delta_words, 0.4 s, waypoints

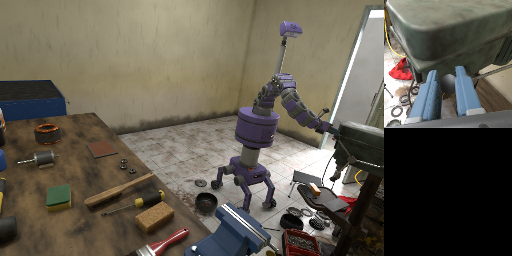R 884 420 1214, 94 35 8, 16 -22 -96, 23. Base. Camera 932, 3 36 93, 100 -9 0

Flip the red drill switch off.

R right 1 down 26 away 84 tipaway 9 cw 9 tipright 4 close 23 B500500500
